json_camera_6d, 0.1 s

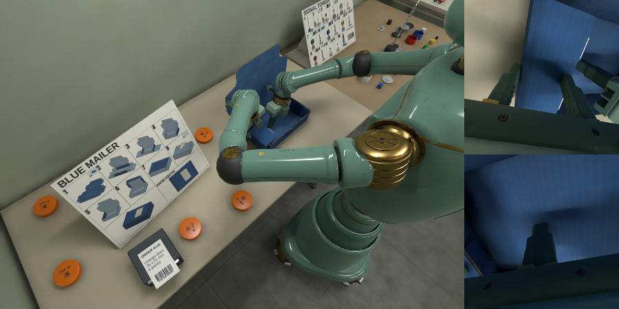R 168 -130 1110, -20 68 70, 69 -41 59, 0. L 89 -100 1021, 22 34 91, 69 -72 11, 56. Base. Camera 868, 1 -55 -83
{"right": {"position": [0.168, -0.130, 1.110], "rotation": [-0.697, -0.602, 0.390, 0.689, -0.415, 0.594], "gripper": 0.000}, "left": {"position": [0.089, -0.100, 1.021], "rotation": [-0.695, -0.603, 0.391, 0.685, -0.720, 0.107], "gripper": 0.056}, "base": [0.000, 0.000, 0.000]}

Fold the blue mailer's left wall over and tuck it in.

{"right": {"position": [0.168, -0.126, 1.117], "rotation": [-0.697, -0.601, 0.392, 0.691, -0.417, 0.591], "gripper": 0.000}, "left": {"position": [0.088, -0.100, 1.023], "rotation": [-0.695, -0.606, 0.386, 0.691, -0.712, 0.124], "gripper": 0.056}, "base": [0.000, 0.000, 0.001]}
